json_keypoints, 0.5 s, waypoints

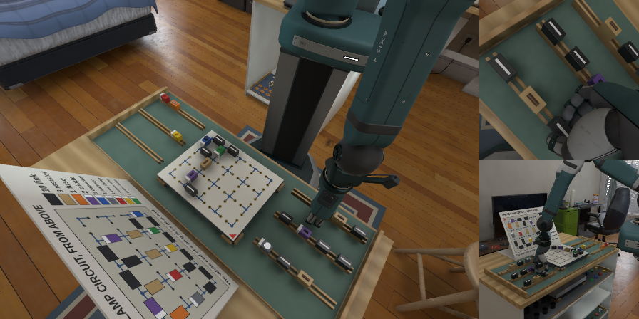R 446 189 49, -59 9 -80, 79 -12 -60, 12, tips 18 49 120, 23 75 99, 5 77 105. Base. Camera 785 68 599, -53 -20 -83, -43 90 5
{"arm": {"points": [517.1, 178.3, 145.4, 433.4, 191.0, 58.9, 458.3, 187.2, 40.0], "thumb": [18.0, 49.4, 119.9], "index": [22.7, 75.2, 99.2], "middle": [5.2, 76.7, 105.1]}, "base": [0.0, 0.0, 0.000]}

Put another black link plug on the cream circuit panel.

{"arm": {"points": [516.2, 173.0, 172.7, 436.9, 185.0, 82.9, 452.7, 182.6, 70.8], "thumb": [19.0, 57.4, 115.9], "index": [22.5, 74.2, 99.0], "middle": [5.1, 76.4, 105.1]}, "base": [0.1, 0.0, 0.000]}
